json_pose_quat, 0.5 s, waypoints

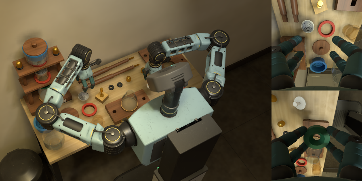R 338 -124 178, 0 -1 -100, -100 -7 0, 35, tips 19 -25 130, 19 26 131, -19 25 130, -19 -25 130. L 470 174 190, 0 0 -100, -100 -3 0, 58, tips 18 37 131, 19 -37 131, -19 -37 131, -19 37 131. Camera -500 546 1671, 46 -32 -83, -50 -87 6
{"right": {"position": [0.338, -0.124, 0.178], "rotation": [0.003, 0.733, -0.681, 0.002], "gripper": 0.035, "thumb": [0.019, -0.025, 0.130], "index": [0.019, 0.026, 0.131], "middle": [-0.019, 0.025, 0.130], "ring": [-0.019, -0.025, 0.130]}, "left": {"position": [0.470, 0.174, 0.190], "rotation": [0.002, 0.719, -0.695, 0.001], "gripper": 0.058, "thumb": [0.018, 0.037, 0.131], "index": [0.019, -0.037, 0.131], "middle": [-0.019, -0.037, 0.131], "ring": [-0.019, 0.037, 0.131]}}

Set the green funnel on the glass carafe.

{"right": {"position": [0.344, -0.009, 0.168], "rotation": [-0.001, 0.815, -0.580, -0.001], "gripper": 0.020, "thumb": [0.018, -0.010, 0.125], "index": [0.019, 0.000, 0.121], "middle": [-0.019, 0.000, 0.121], "ring": [-0.019, 0.000, 0.122]}, "left": {"position": [0.470, 0.175, 0.190], "rotation": [0.003, 0.718, -0.696, 0.001], "middle": [-0.019, -0.038, 0.131]}}
